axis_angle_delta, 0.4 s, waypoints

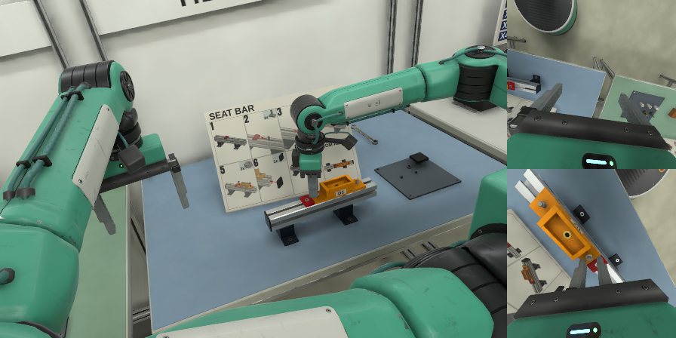R 572 156 974, 0 1 -100, -85 53 0, 20. L 419 534 1178, 0 0 -100, 0 100 0, 110. Base. Camera -79 482 1520, 81 -23 -54, -36 -92 -15

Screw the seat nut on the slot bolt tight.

right position: -0.1 -0.7 -0.8
left position: 0.0 0.0 0.0; rotation: 0.70 -0.71 0.06 0.1
base: 0.0 0.0 0.0
